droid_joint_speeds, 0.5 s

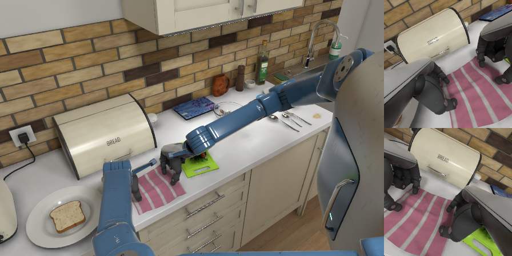R joints 19 56 -46 119 13 -81 103, 634 -365 931, 16 15 -98, 69 -72 0, 31, tips 21 30 176, 21 103 178, 9 61 105, -14 57 94, -30 55 85. L joints 68 3 -96 65 69 -36 25, 747 -261 931, -16 -15 -98, -69 72 0, 34, tips 21 -28 176, 21 -105 178, 9 -61 105, -14 -57 94, -30 -55 85. Torso joints 569. Camera 370 439 1765, 16 -80 -58, -98 -19 -2

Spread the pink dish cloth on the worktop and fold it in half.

[0.00, 0.00, 0.00, 0.00, 0.00, 0.00, 0.00, 0.92, 0.000, 0.010, -0.001, 0.001, -0.015, 0.000, 0.000, 0.000, 0.000, 0.000, 0.000, 0.000, 0.000, 0.000, 0.000, 0.00, 0.00, 0.00, 0.00, 0.00, 0.00, 0.00, 1.00, 0.004, -0.062, -0.012, 0.007, 0.057, -0.013, 0.001, 0.000, -0.015, 0.000, 0.000, -0.014, 0.001, -0.003, -0.015, 0.000]
